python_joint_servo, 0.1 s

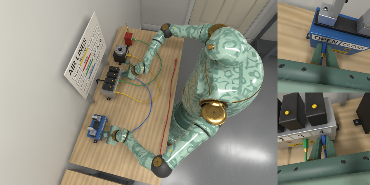R joints 78 19 -106 86 42 -73 -66, 602 -70 59, 74 1 -67, 3 -100 2, 13. L joints 84 59 -115 89 24 -32 -82, 600 390 59, 76 1 -65, 2 -100 1, 13. Torso joints 389. Base. Camera 299 517 1147, 13 -39 -91, -97 -24 -4
right.servo_j([1.359, 0.329, -1.847, 1.500, 0.733, -1.281, -1.152])
right.gripper.move(0.013)
left.servo_j([1.462, 1.026, -2.014, 1.559, 0.415, -0.559, -1.427])
left.gripper.move(0.013)
torso.move(0.389)
base.move(0.000, 0.000, 0.000)

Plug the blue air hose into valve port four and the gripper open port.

right.servo_j([1.357, 0.333, -1.848, 1.511, 0.735, -1.289, -1.147])
right.gripper.move(0.028)
left.servo_j([1.461, 1.030, -2.015, 1.565, 0.415, -0.561, -1.426])
left.gripper.move(0.029)
